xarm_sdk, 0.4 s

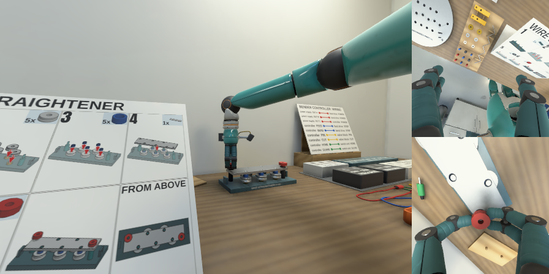R 501 -473 67, 0 0 -100, -62 79 0, 21, tips 0 -20 129, 12 18 130, -12 17 129. L 488 283 377, 0 0 -100, 0 -100 0, 126, tips 0 75 145, 12 -74 147, -12 -74 147. Base. Head -41 2. Camera 176 -60 203, 75 -66 -4, -66 -75 0
right.set_servo_cartesian([501.4, -472.8, 66.6, 180.0, -0.3, -141.8])
right.set_gripper_position(139)
right.move_thumb(0.0, -20.2, 128.7)
right.move_index(11.5, 18.0, 130.2)
right.move_middle(-11.5, 17.0, 129.4)
left.set_servo_cartesian([487.5, 283.0, 376.9, -179.9, 0.1, 0.1])
left.set_gripper_position(850)
left.move_thumb(0.0, 75.1, 145.4)
left.move_index(11.5, -74.1, 146.5)
left.move_middle(-11.5, -74.1, 146.5)
base.move(0.0, 0.0, 0.0)
head.move(-41.3, 2.1)

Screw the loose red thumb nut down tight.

right.set_servo_cartesian([501.6, -471.9, 66.5, 180.1, 0.0, -197.6])
right.set_gripper_position(38)
right.move_thumb(0.0, -13.2, 125.8)
right.move_index(11.5, 12.5, 128.4)
right.move_middle(-11.5, 13.2, 128.1)
left.set_servo_cartesian([487.3, 283.3, 376.7, -180.0, 0.1, 0.1])
base.move(-0.1, -0.1, 0.0)
head.move(-41.2, 2.1)
